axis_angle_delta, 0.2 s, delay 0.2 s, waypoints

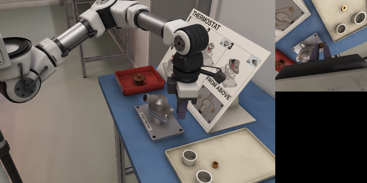R 617 -295 108, 0 0 -100, -51 -86 0, 14. Camera 231 -688 568, 42 69 -58, 86 -52 0

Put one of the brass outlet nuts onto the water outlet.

position: -1.1 3.0 0.0; rotation: 0.01 0.04 1.00 11.0; gripper: 0.0
